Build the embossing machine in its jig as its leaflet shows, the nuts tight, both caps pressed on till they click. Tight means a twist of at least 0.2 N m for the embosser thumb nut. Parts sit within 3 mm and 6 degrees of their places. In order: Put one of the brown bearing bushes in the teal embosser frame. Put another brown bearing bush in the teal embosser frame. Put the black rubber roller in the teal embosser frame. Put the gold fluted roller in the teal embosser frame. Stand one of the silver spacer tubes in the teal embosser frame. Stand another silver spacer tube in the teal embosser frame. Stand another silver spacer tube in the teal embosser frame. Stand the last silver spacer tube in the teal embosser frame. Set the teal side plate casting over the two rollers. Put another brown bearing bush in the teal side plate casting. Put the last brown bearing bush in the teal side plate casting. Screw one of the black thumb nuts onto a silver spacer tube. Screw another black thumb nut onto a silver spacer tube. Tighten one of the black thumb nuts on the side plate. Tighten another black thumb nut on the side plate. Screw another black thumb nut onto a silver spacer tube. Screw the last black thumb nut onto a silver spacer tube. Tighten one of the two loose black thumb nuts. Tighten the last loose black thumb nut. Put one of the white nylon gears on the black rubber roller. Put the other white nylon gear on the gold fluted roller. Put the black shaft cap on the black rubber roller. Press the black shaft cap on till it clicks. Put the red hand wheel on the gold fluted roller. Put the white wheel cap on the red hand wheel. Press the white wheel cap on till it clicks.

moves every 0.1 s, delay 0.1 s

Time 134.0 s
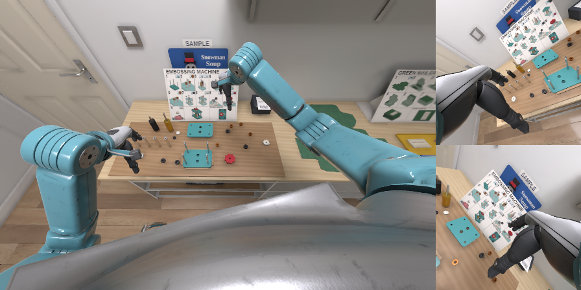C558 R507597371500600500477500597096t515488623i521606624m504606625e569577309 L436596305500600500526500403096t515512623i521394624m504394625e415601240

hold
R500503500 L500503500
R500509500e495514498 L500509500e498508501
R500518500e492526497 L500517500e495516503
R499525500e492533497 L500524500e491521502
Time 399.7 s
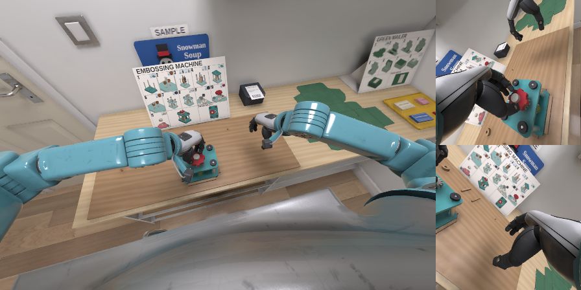C558 R537605327501600500469500595066t515506624i524587625m507587625e614569282 L479605306500600500458501409030t515476624i524431625m506431625e396564271

L498505493
L499505498
L500505500
L500506500
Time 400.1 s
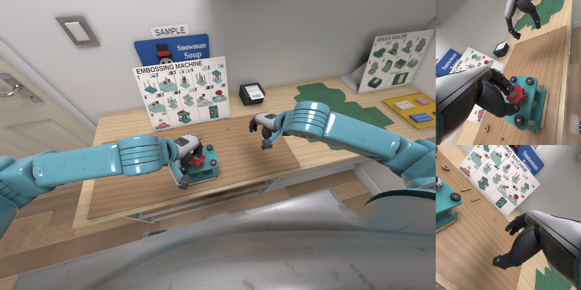C558 R537605327501600500470500595066t515506624i524587625m507587625e614569282 L478606304501600501458501409030t515476624i524431625m507431625e395565269

hold
L499507500i500499501m500499501
L499506500
hold
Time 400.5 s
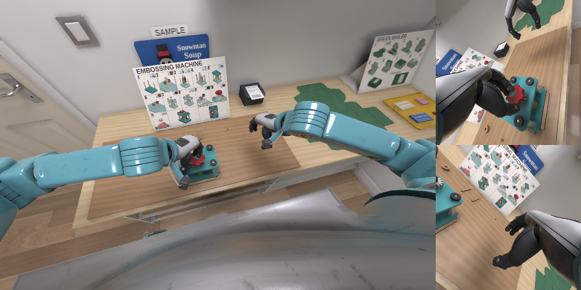C558 R537606327501600500470500595066t515506624i524587625m507587625e614569282 L478606305501600501458502409029t515476624i524432625m507432625e395565269

Li499497501
Lm500498501
hold
L495502499499499501500t500505500i500491501m500492501
L489494498499497501500i500490501m500491501
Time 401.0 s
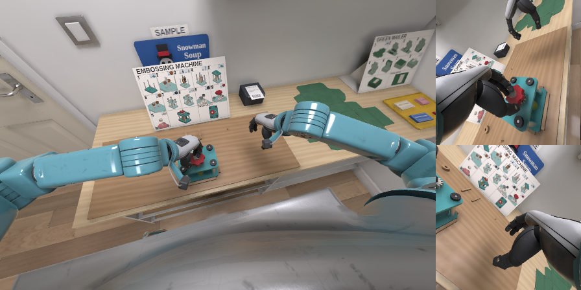C558 R537606327501600500470500595066t515506624i524587625m507587625e614569282 L478606305501600501458502409029t515476624i523432625m506431625e394565269

L475491497499493501500i500490501m500492501e483488490
L458492496499489500500i501498500m500499500
L446496495499484500500i501502500m500502500
L441499494500481500500i500504499m500503499
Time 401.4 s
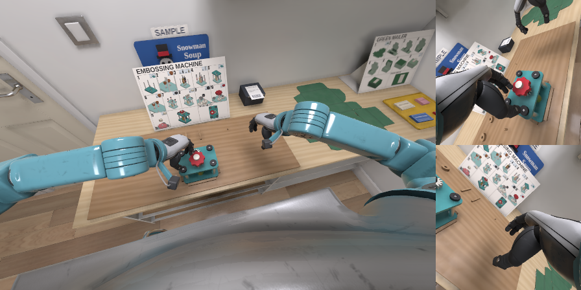C558 R537606327500600500469500595066t515506624i524587625m507587625e614569282 L465604303501600500469501405043t515481624i524422626m506423626e384561260

L441500494500479500500
L441500494499478501500
L443501494499480501500e477482460
L445503494500482500500e480480459
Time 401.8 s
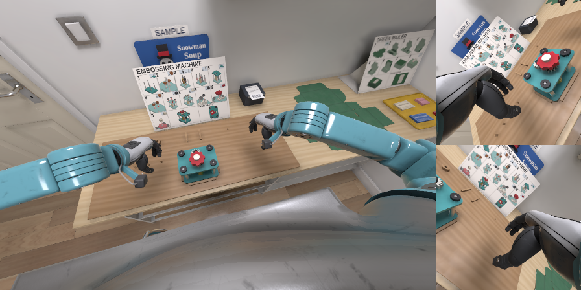C558 R537606327500600500469500595066t515506624i524587625m507587625e614569282 L441604300501600500499500400040t515481624i523426625m506426625e372556242

L452505495500486500500e485483463
L464508496500490500500e492489473
L478508498500495501500
L490505500500498501500
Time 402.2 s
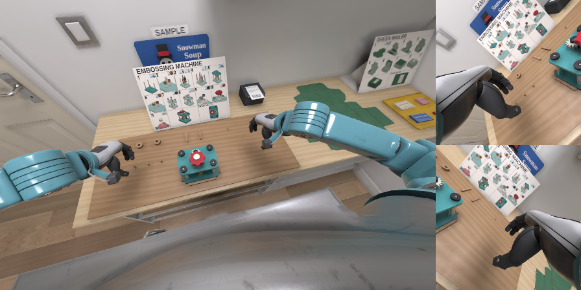C558 R537606327501600500469500595066t515506624i524587625m507587625e614569282 L423606298501600500517500401040t515481624i523426625m506426625e368550230

hold
L500500500
hold
hold
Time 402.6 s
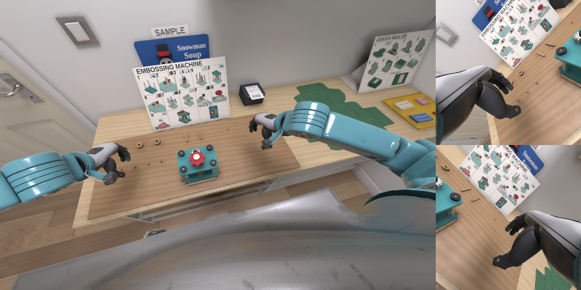C558 R537606327501600500470500595066t515506624i524587625m507587625e614569282 L422607298500600500517500402040t515481624i523426625m506426625e368550229

hold
hold
hold
hold
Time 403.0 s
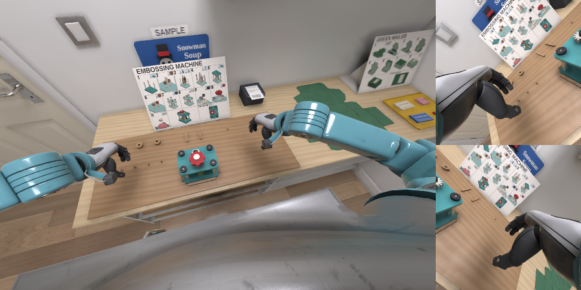C558 R537606327501600500470500595066t515506624i524587625m507587625e614569282 L422607298500600500517500402040t515481624i523426625m506426625e368550229

hold
hold
hold
hold
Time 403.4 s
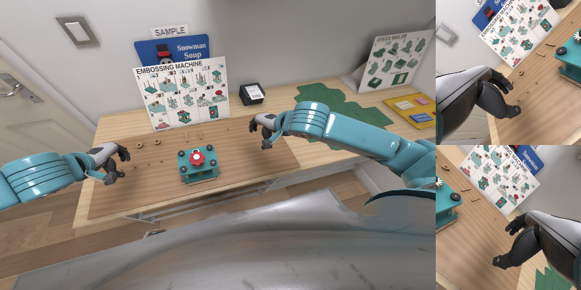C558 R537606327501600500470500595066t515506624i524587625m507587625e614569282 L422607298500600500517500402040t515481624i523426625m506426625e368550229

done
